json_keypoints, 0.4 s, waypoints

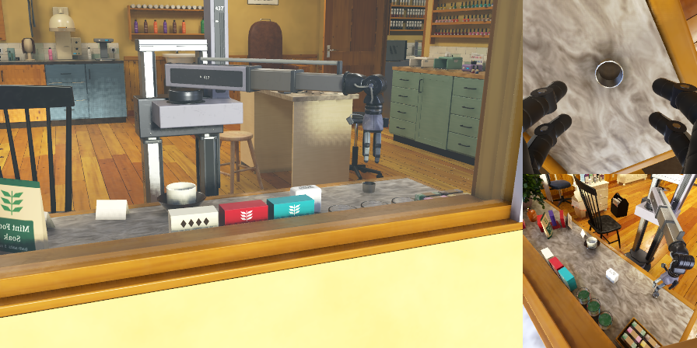R 678 510 131, 0 0 -100, -87 49 0, 78, tips 18 -47 147, 18 47 147, -18 47 147, -18 -47 147. Camera 2178 -479 537, -90 35 -26, 36 93 0
{"arm": {"points": [677.9, 509.9, 250.6, 720.8, 485.7, 130.8, 635.2, 533.3, 130.5], "thumb": [18.0, -46.8, 147.0], "index": [18.4, 47.1, 146.8], "middle": [-18.4, 47.1, 146.9], "ring": [-18.4, -47.4, 146.9]}}

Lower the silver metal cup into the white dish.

{"arm": {"points": [677.9, 509.7, 151.8, 720.9, 485.5, 31.9, 635.2, 533.3, 31.7], "index": [18.4, 48.2, 146.7], "middle": [-18.4, 47.9, 146.9], "ring": [-18.4, -47.1, 146.9]}}
